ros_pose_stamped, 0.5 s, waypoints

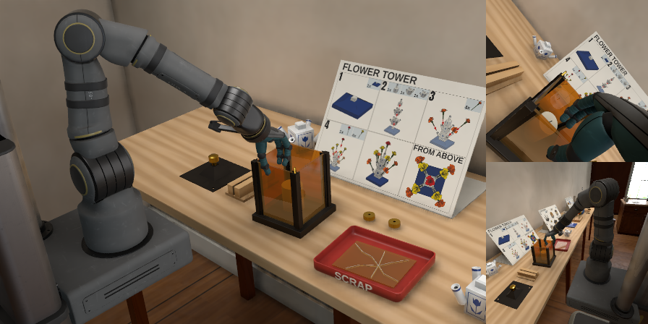R 407 -119 161, 4 -2 -100, 99 10 4, 36, tips 12 15 105, 20 64 105, 5 64 106. Base. Camera -400 -1030 793, 55 70 -45, 75 -66 -10
pose: {position: {x: 0.4071, y: -0.1190, z: 0.1613}, orientation: {x: 0.671, y: 0.741, z: 0.006, w: 0.023}}
gripper: {position: 0.0362}
thumb: {thumb_x: 0.0122, thumb_y: 0.0152, thumb_z: 0.1046}
index: {index_x: 0.0200, index_y: 0.0637, index_z: 0.1053}
middle: {middle_x: 0.0051, middle_y: 0.0643, middle_z: 0.1056}
base: {forward: 0.0000, left: 0.0000, turn_left: 0.000}

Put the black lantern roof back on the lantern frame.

pose: {position: {x: 0.4228, y: -0.0368, z: 0.1943}, orientation: {x: 0.674, y: 0.738, z: 0.001, w: 0.019}}
gripper: {position: 0.0487}
thumb: {thumb_x: 0.0123, thumb_y: 0.0084, thumb_z: 0.1045}
index: {index_x: 0.0199, index_y: 0.0699, index_z: 0.1052}
middle: {middle_x: 0.0051, middle_y: 0.0700, middle_z: 0.1055}
base: {forward: 0.0001, left: 0.0001, turn_left: 0.000}
